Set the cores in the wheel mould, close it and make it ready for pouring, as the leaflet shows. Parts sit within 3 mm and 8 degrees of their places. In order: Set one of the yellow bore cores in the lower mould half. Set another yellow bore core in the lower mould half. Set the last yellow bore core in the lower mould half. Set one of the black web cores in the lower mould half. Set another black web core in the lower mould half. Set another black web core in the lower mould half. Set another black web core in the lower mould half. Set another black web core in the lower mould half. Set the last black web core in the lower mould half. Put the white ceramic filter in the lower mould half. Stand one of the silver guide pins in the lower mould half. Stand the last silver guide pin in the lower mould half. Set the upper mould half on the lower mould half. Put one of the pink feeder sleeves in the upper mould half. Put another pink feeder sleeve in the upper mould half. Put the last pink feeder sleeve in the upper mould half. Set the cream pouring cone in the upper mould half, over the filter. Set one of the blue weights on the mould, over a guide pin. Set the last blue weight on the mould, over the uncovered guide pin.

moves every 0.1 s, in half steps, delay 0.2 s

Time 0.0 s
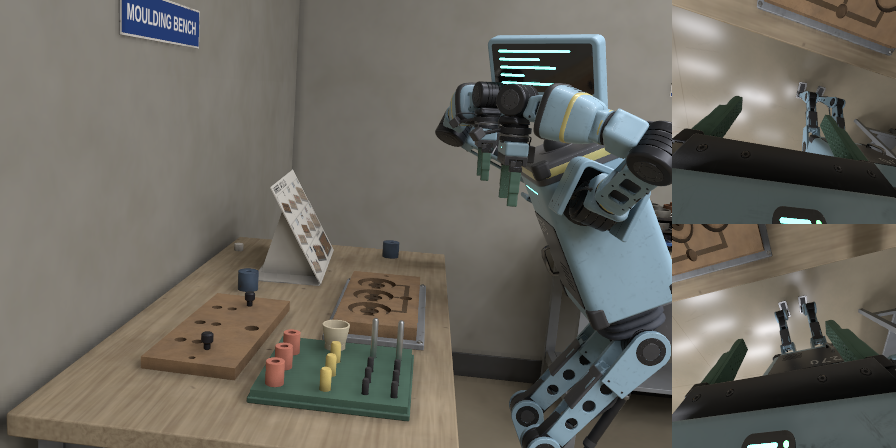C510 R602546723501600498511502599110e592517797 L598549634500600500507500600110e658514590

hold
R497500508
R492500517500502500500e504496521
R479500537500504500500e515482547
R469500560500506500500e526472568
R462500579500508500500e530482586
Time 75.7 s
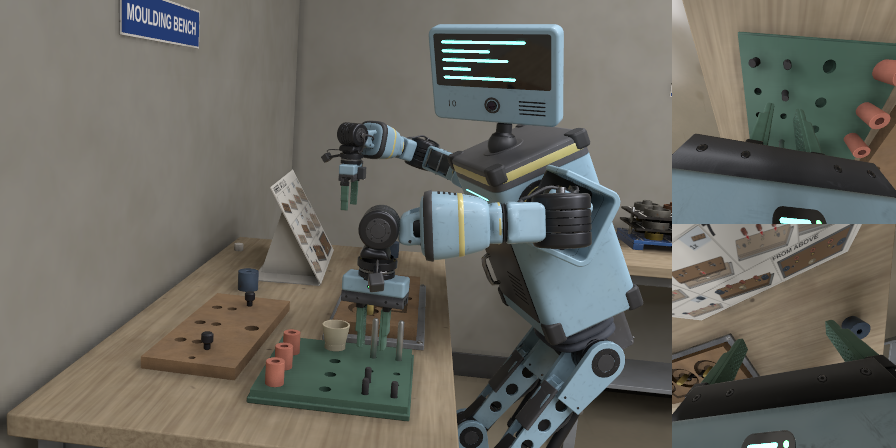C510 R514580778500600499524501597110e572542827 L525607550500600499404500528029e602542548

L500510500
hold
hold
hold
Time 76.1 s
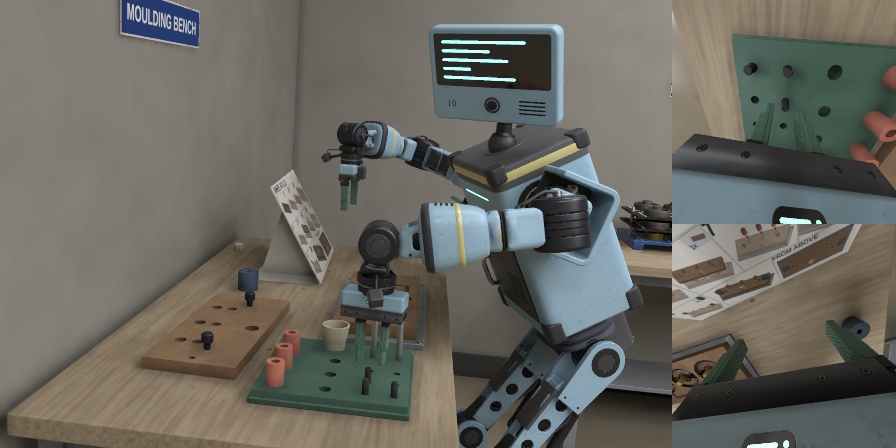C510 R514580778500600499524501597110e572542827 L525612550500600499404500528029e601543548

hold
L499510502
L496522502
L496528502
L497524500
L500514500
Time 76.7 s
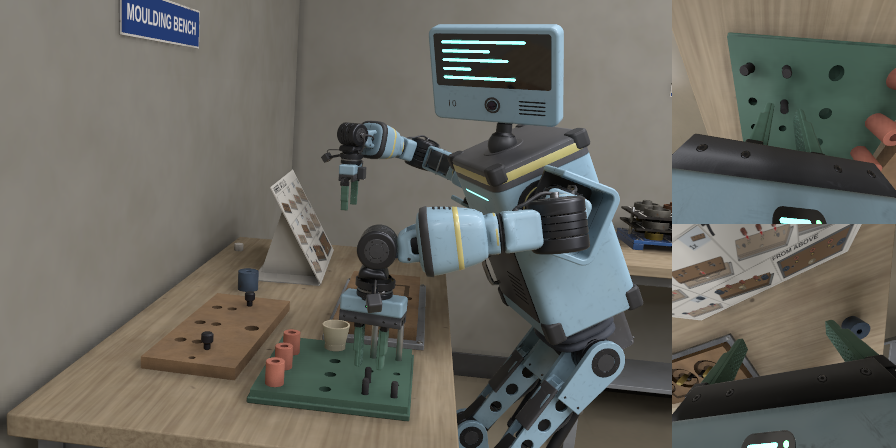C510 R514580778500600499524501597110e572542827 L524615550500600499404500528029e601544549

hold
hold
L500500500500500500472
hold
hold
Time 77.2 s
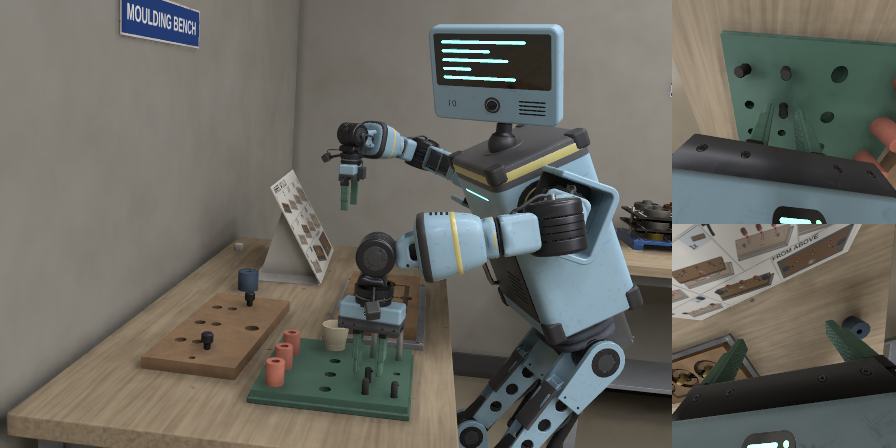C510 R514580778500600499524501597110e572542827 L524617550500600499404500528029e600545549

hold
hold
hold
L500490500
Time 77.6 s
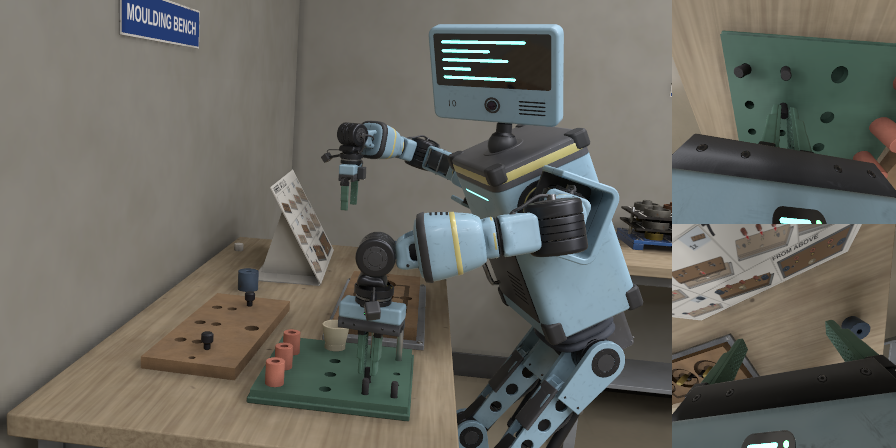C510 R514580778500600499524501597110e572542827 L524617550500600499404500528011e600545549

L500474500
L500454503
L500438510
L495428529
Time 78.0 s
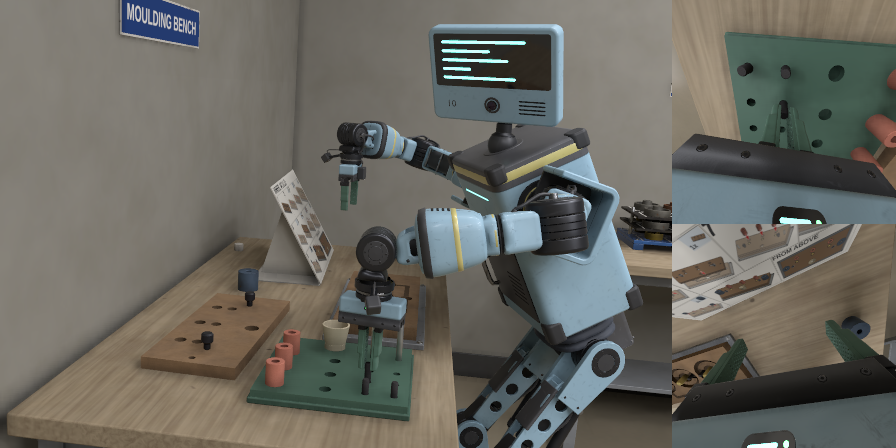C510 R514580778500600499524501597110e572542827 L524614550500600499404500528011e600544549

L491426551e490472507
L486444577e479472511
L484468596e468474516
L484490606
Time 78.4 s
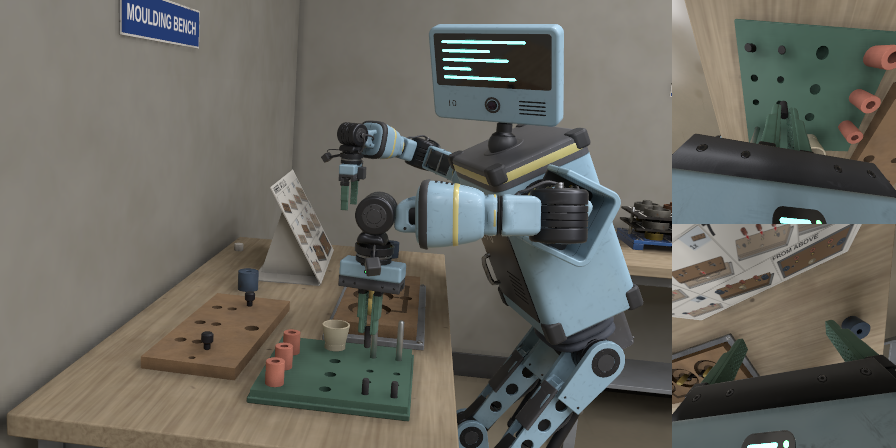C510 R514580778500600499524501597110e572542827 L523598558499600499404500528011e601540549

L486496607
L488500607
L493500608501500498500e455482526
L497500609e455480529
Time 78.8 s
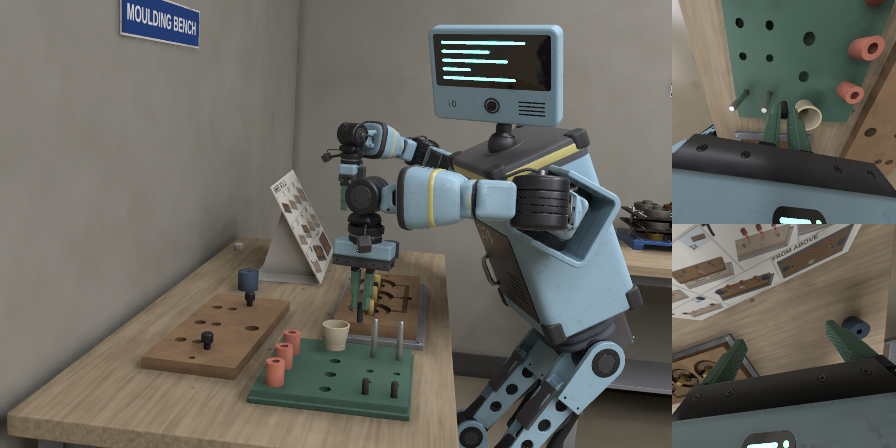C510 R514580778500600499524501597110e572542827 L520596581499600498404500528011e593536553

L499500610e452480533
L503500608e454484533
L507498609e454482538
L512502610e453482542
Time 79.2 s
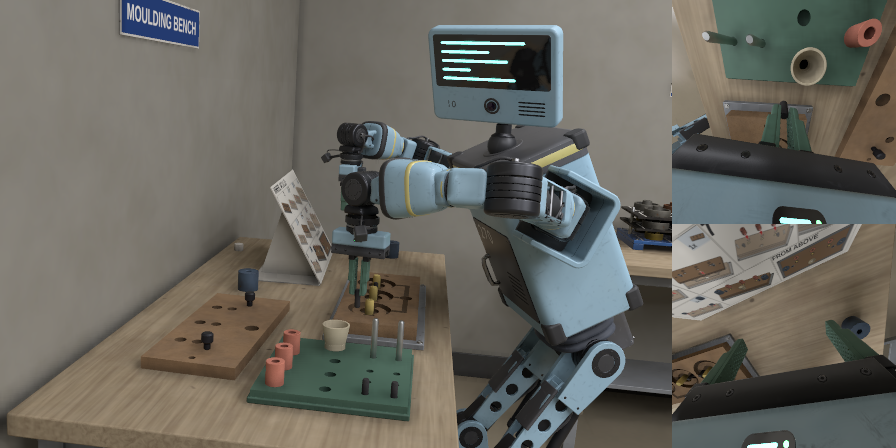C510 R514580778500600499524501597110e572542827 L519596605500600499404500528011e583532559

L514500609
L517498606
L521500607502502501500
L524500607
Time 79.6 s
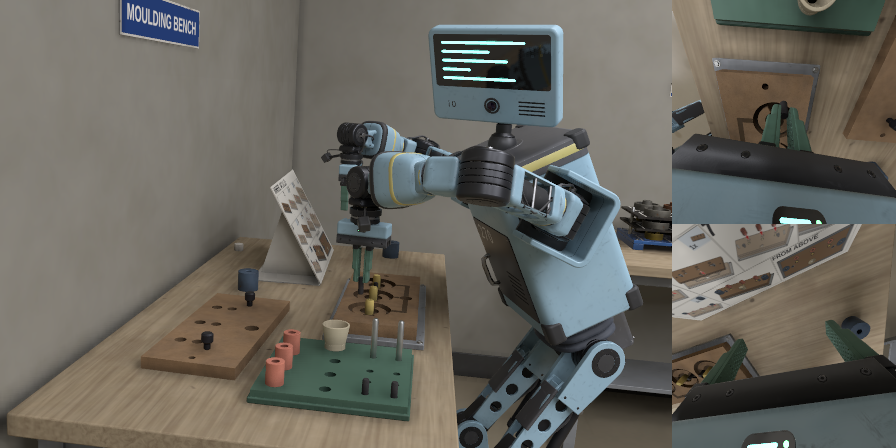C510 R514580778500600499524501597110e572542827 L522596628500600499404500528011e572528569

L528504605e455484566
L527518599e456490567
L523532588e459502564
L517548561e466516547
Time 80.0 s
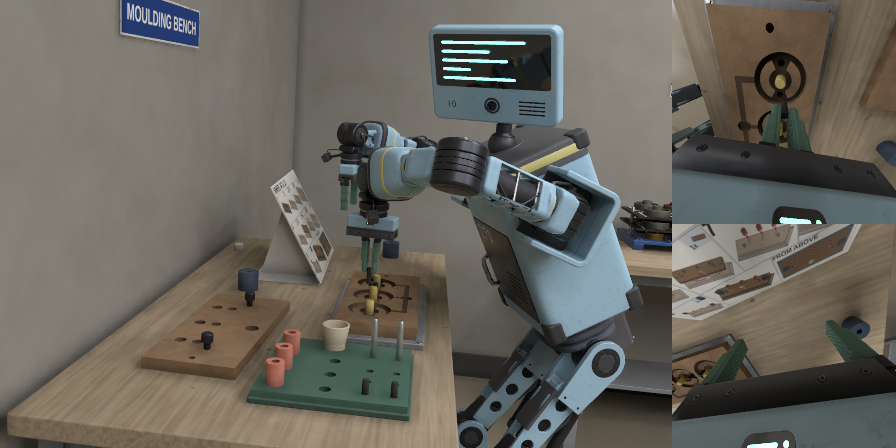C510 R514580778500600499524501597110e572542827 L527597651499600499404500529011e562525581

L508556532
L501550511
L500536503
L500516500
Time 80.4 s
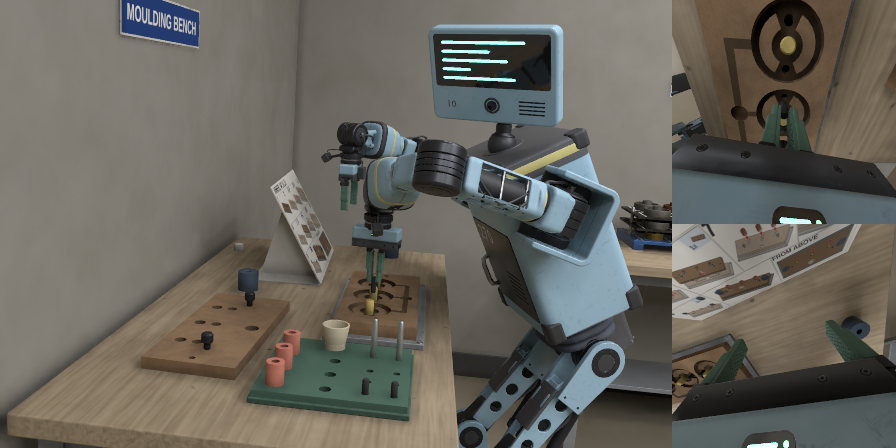C510 R514580779500600499524501597110e572542827 L531607663500600500404500529011e554528592

hold
hold
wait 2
L500502500
L498506499
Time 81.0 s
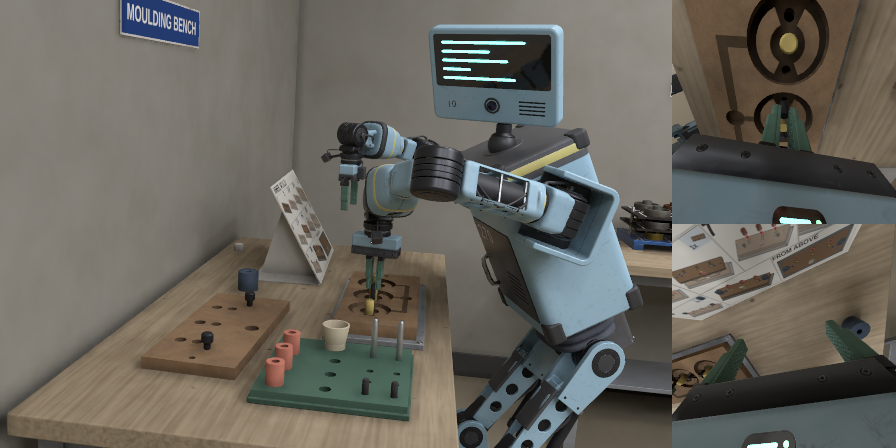C510 R514580778500600499524501597110e572542827 L531610663499600500404499529011e553530593

L498510499
L498510499
L500510500
L500512500
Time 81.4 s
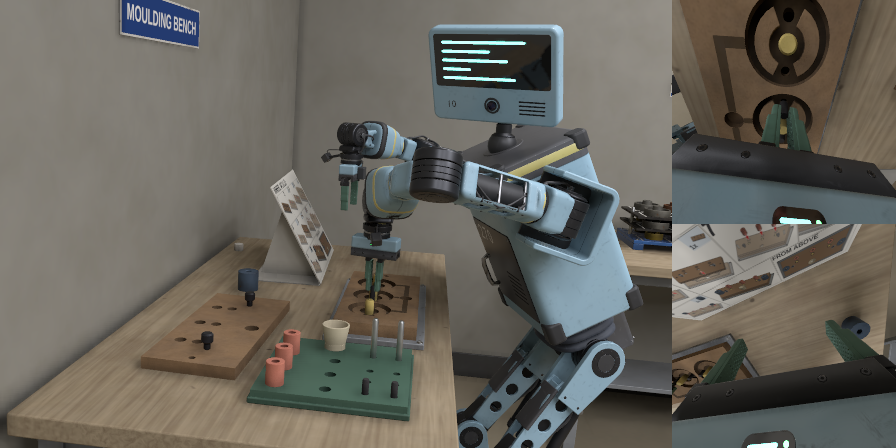C510 R514580778500600499524501597110e572542827 L530612663499600500404499529011e553531593

L500512500
L499510502
L500510500
L500510500
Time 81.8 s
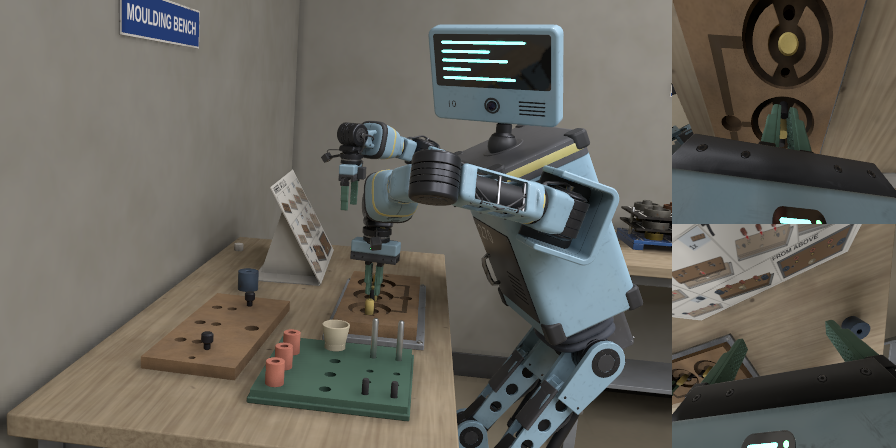C510 R514580779500600499524501597110e572542827 L530614663499600500404499529011e553532593

L500510500
L500510500
hold
L500502500
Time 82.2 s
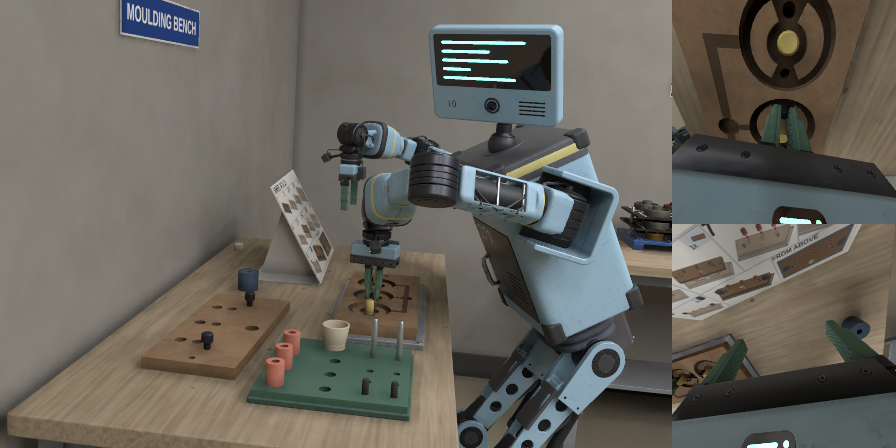C510 R514580778500600499524501597110e572542827 L530616663499600500404499529011e552534593

hold
hold
L500502500500500500515
L500502500500500500511
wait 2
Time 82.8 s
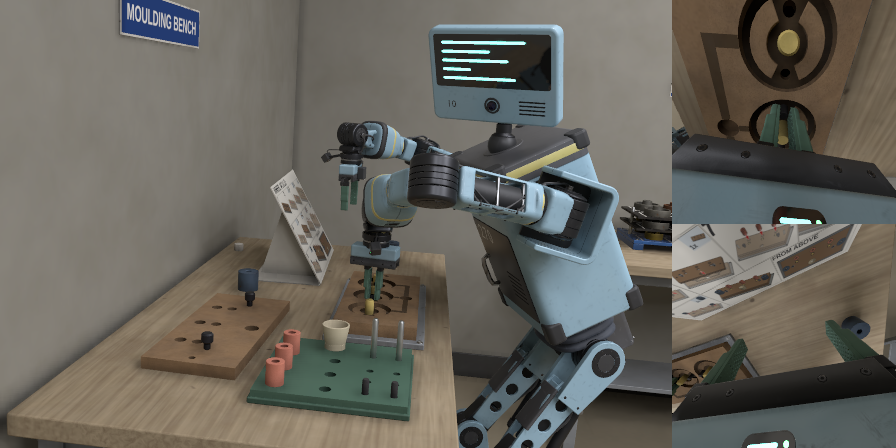C510 R514580778500600499524501597110e572542827 L530617663499600500404499529020e552534593

L500492500
L500482500
L500464497
L501446496e513466493
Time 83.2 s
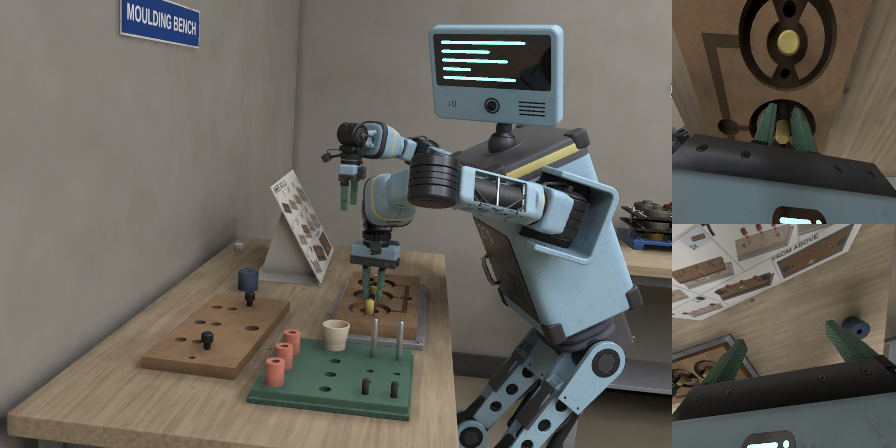C510 R514580778500600499524501597110e572542827 L530616663499600500404499529022e552534593

L503430480500500500507
L504424455
L504432430
L505454408
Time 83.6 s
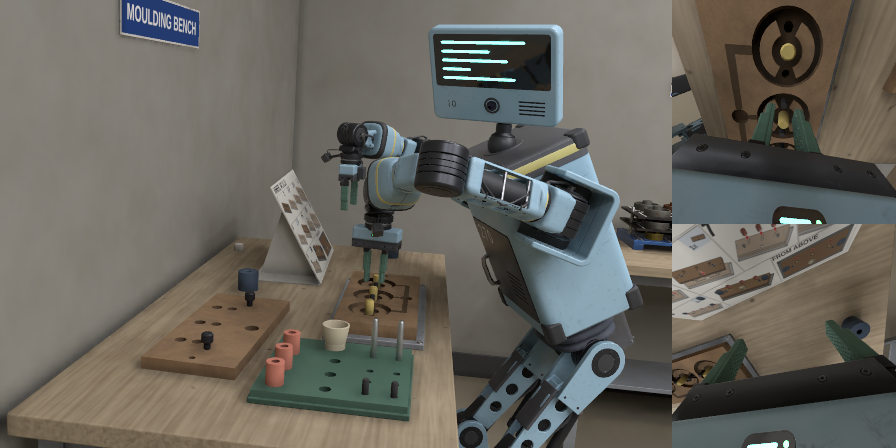C510 R514580779500600499524501597110e572542827 L531604659499600500404499529029e555528591

L505476398e564498420
L506492394e567508423
L504498392e566516430
L504500392e568522434
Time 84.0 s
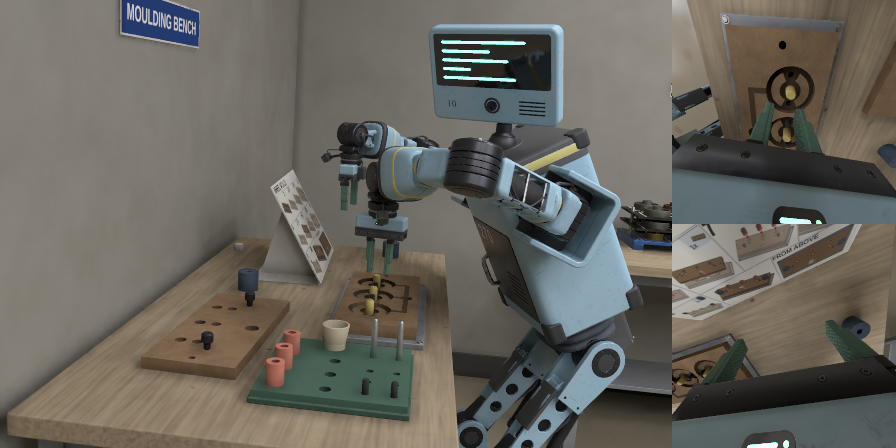C510 R514580778500600499524501597110e572542827 L531595639499600500404499529029e567525575

L504500392e572522439
L504502392e570522448
L504500392e571522454
L504500392e569522460
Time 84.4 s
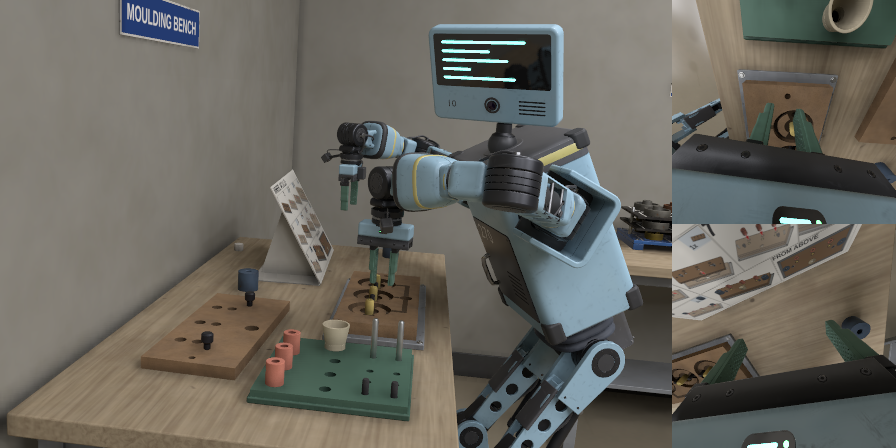C510 R514580778500600499524501597110e572542827 L532595616499600500404499529029e583529560

L504500392
L503500391
L506502391
L504500392
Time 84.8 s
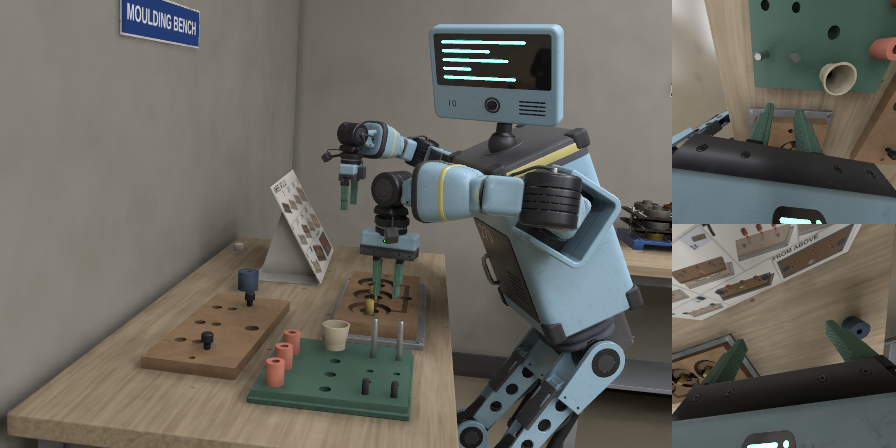C510 R514580778500600499524501597110e572542827 L533595592499600500404499529029e597534551

L504500392500500500500
L504500392e534512491
L504502392e528508493
L503504391e519510495
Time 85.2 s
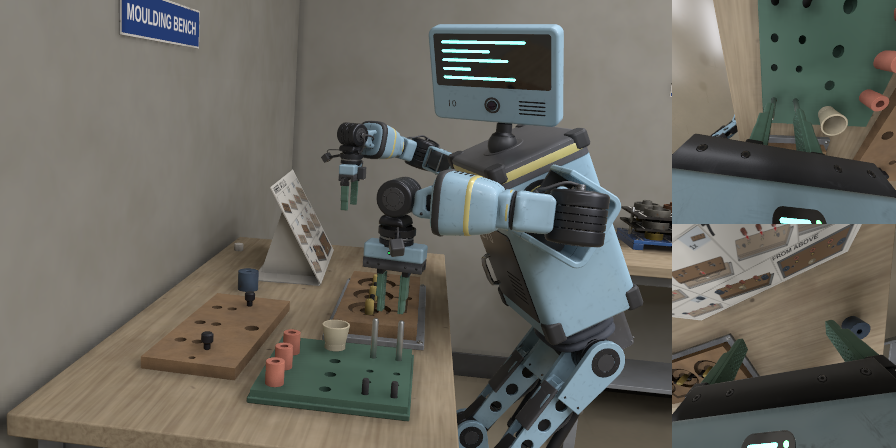C510 R514580778500600499524501597110e572542827 L534595569500600500404500529029e608540547

L503518397e512510497
L503534404
L502550421
L502564448
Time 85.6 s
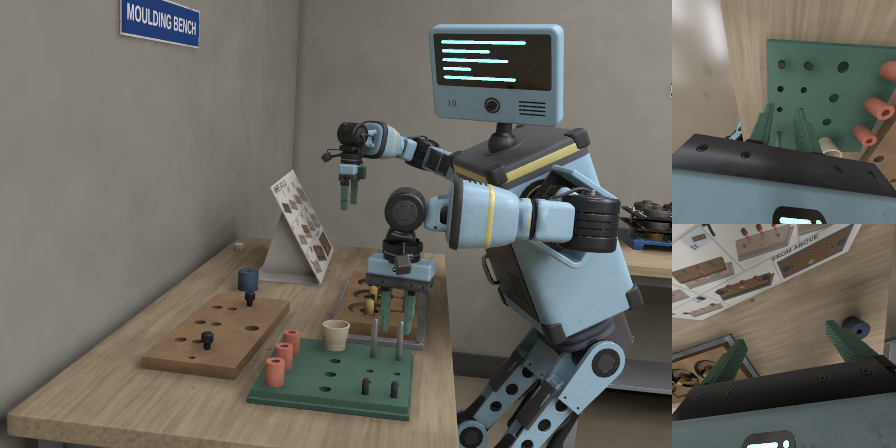C510 R514580778500600499524501597110e572542827 L535598546500600500404500529029e613542546

L499562474
L499546492
L498524499
L500510500
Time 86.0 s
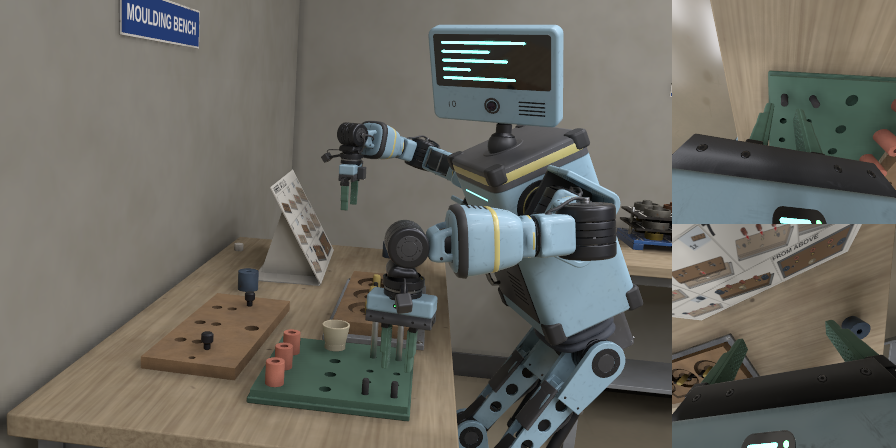C510 R514580778500600499524501597110e572542827 L535610536500600500404500529029e612545546

hold
hold
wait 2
L500510500
L498520499
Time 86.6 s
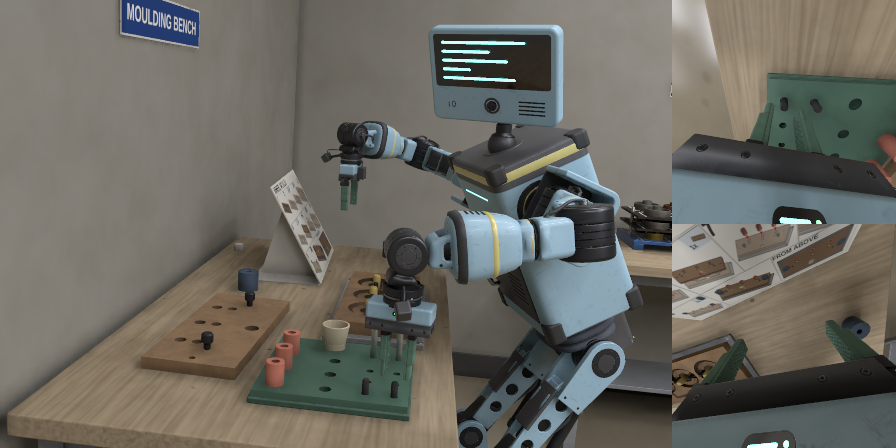C510 R514580778500600499524501597110e572542827 L535612536500600499404500529029e612546546

L498526499
L498524499
L500516500
hold
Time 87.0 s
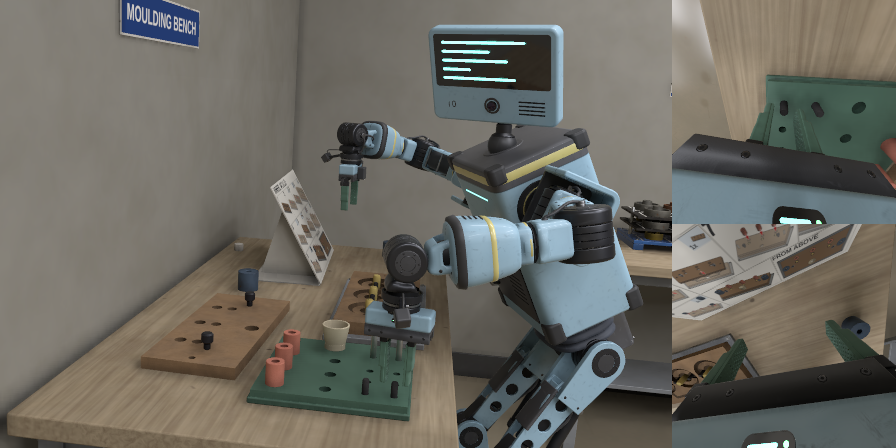C510 R514580778500600499524501597110e572542827 L535615536500600499404500529029e611547546

hold
L500498500500500500472
hold
L500500500
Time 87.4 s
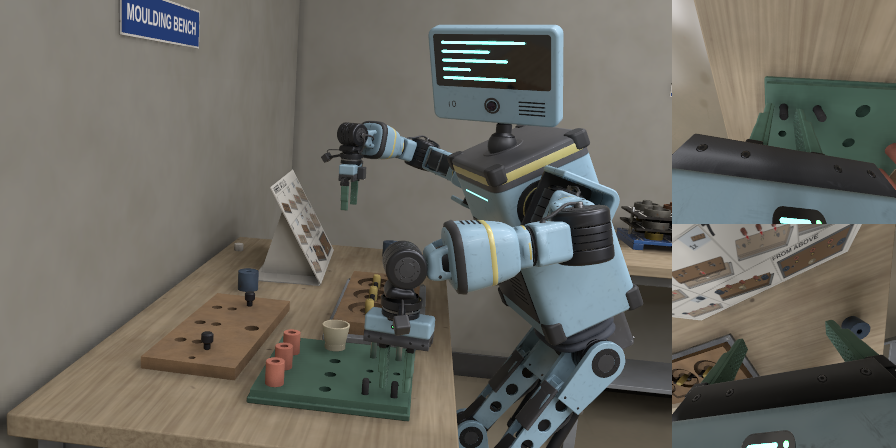C510 R514580778500600499524501597110e572542827 L535617536500600499404500529029e611547546

hold
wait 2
L500490500
L500474500
L499454502
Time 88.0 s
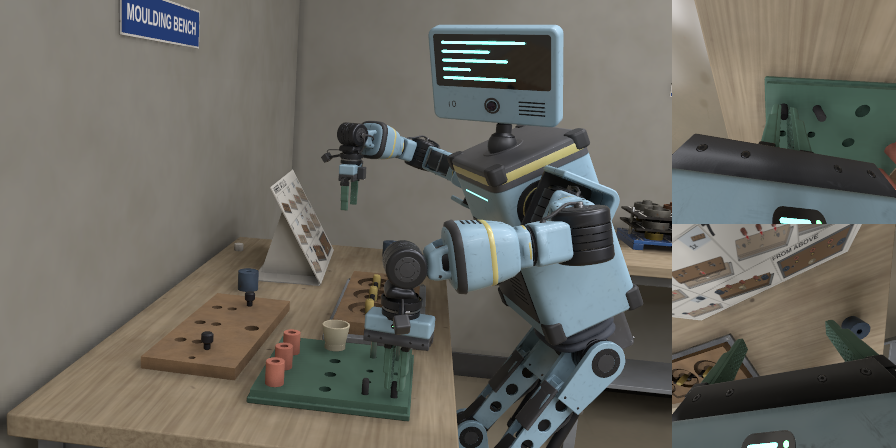C510 R514580778500600499524501597110e572542827 L535617536500600499404500529010e611547546

L501438506
L500418513e506478502
L499408527e505470504
L497412553e500474503
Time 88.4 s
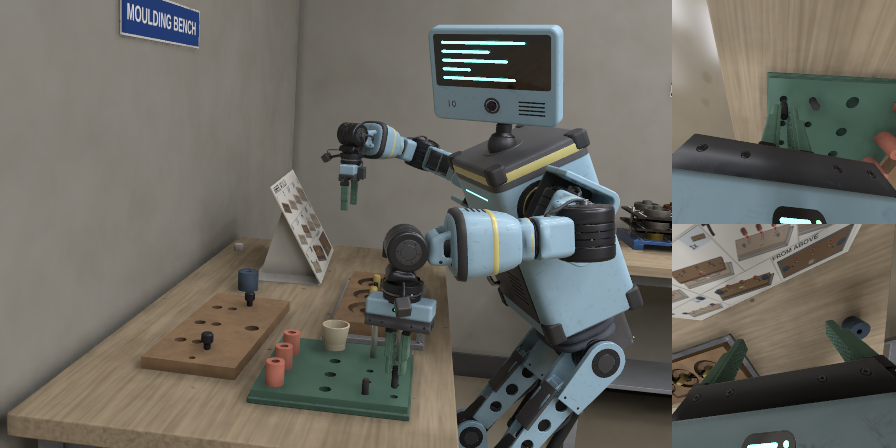C510 R514580778500600499524501597110e572542827 L535608536500600499404500529010e612546546

L497432576
L494454594
L494476604
L494492606
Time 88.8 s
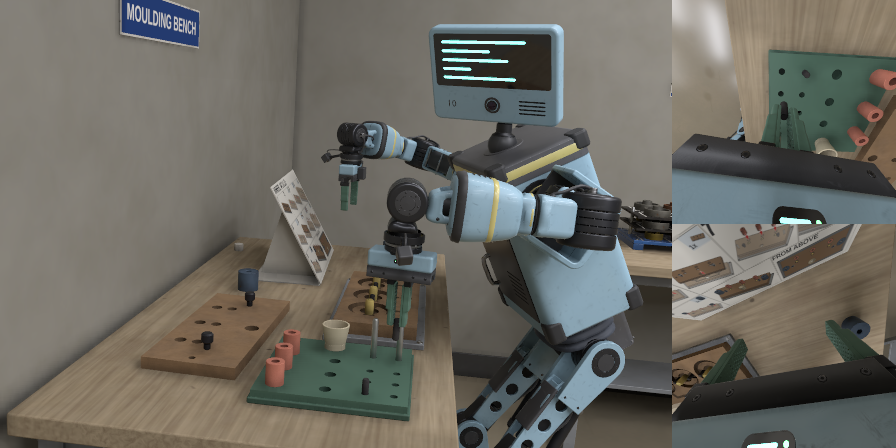C510 R514580778500600499524501597110e572542827 L535590547500600499404500529010e612541546

L494498609e473480509
L493500611e465474513
L494500609
L494500609
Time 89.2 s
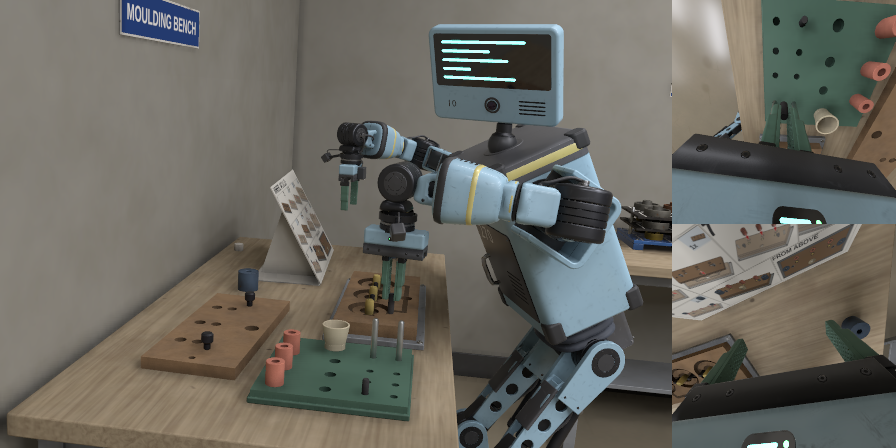C510 R514580778500600499524501597110e572542827 L533587570500600499404500529010e608537548

L494500609
L493500611e441472531
L494500609e439468537
L493498608e436472541
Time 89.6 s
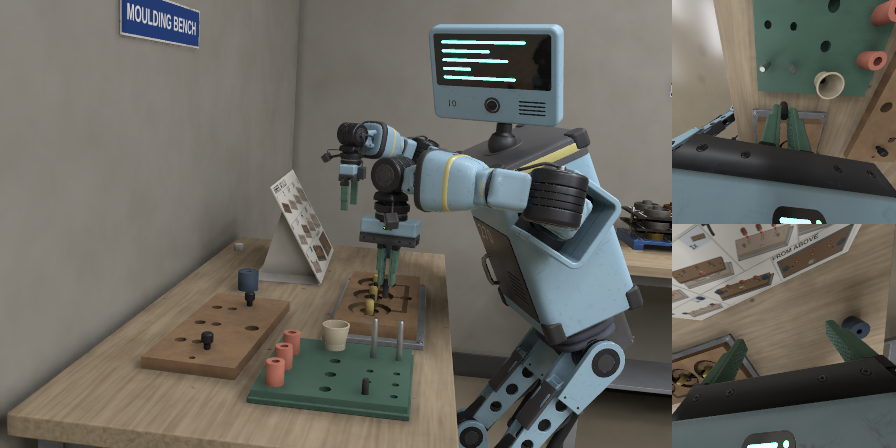C510 R514580778500600499524501597110e572542827 L532587593500600499404500529010e598532552

L493498608e435474546
L494502609e433472555
L494504609
L494512606
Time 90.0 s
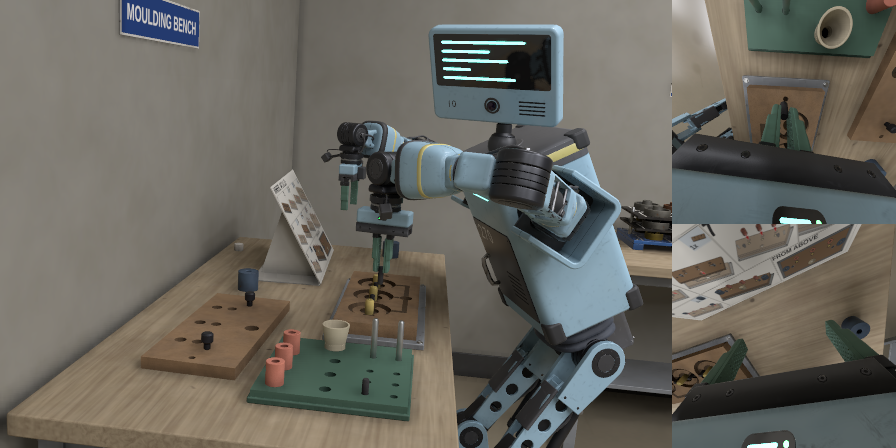C510 R514580778500600499524501597110e572542827 L531587617500600500404500529010e584526561

L492526602
L493552585e439506564
L493572568
L497580540
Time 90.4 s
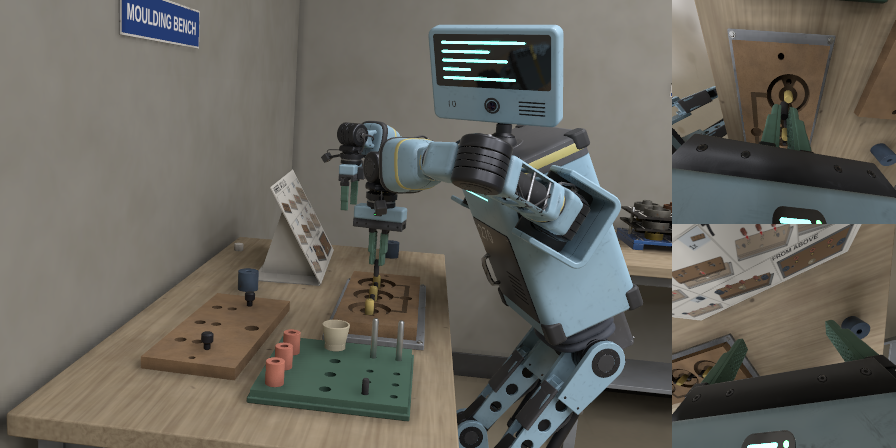C510 R514580779500600499524501597110e572542827 L530590640500600500404500529010e569523574

L499574517
L499554504499500502500
L498536499
L498518499
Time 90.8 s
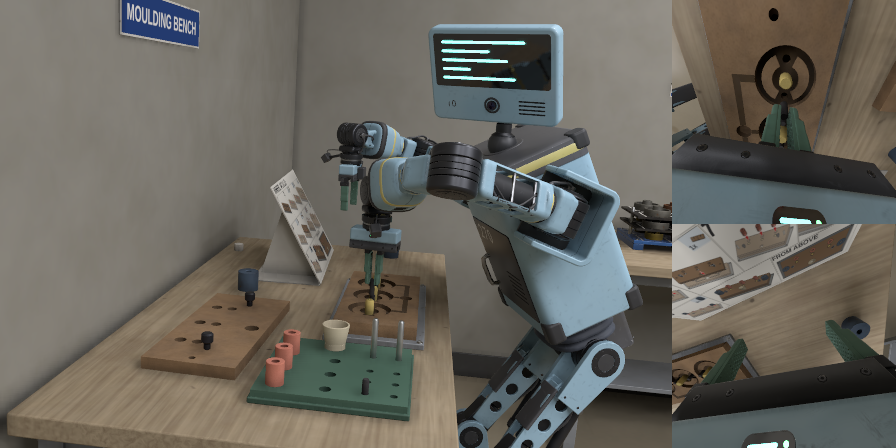C510 R514580779500600499524501597110e572542827 L529606651500600500404500529010e560529583

hold
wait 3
L500502500
L501506498
L501508498
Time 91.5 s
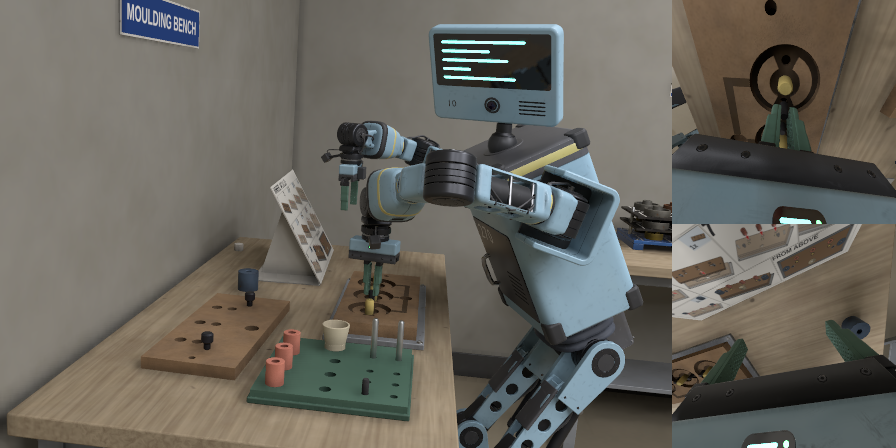C510 R514580778500600499524501597110e572542827 L529611651499600499404499529010e559531583

L500510500
L500510500
L500510500
L500510500e499500502
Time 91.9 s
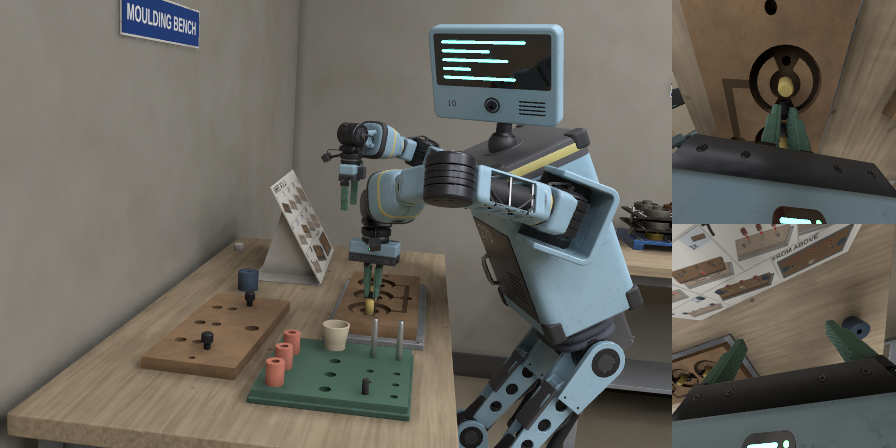C510 R514580778500600499524501597110e572542827 L529612651499600500404499529010e558532583

L500510500e498502503
L500510500e498502503
L500510500
L500510500
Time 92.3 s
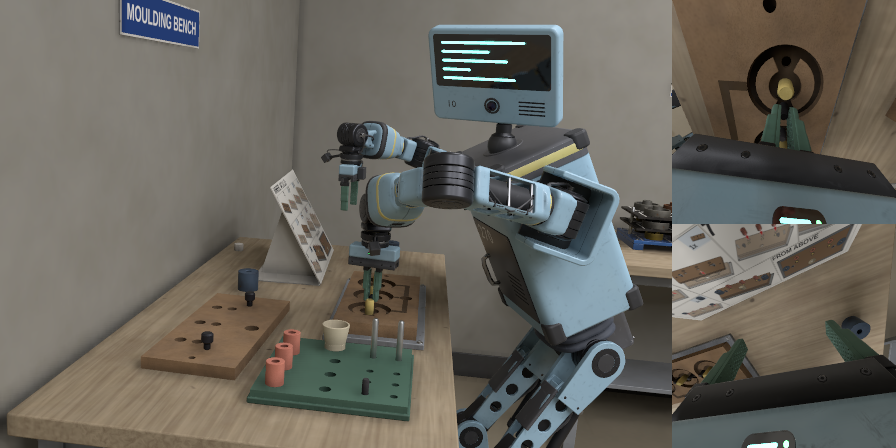C510 R514580778500600499524501597110e572542827 L529615651499600499404499529010e558533584

L500510500
L500506500
hold
L500500500
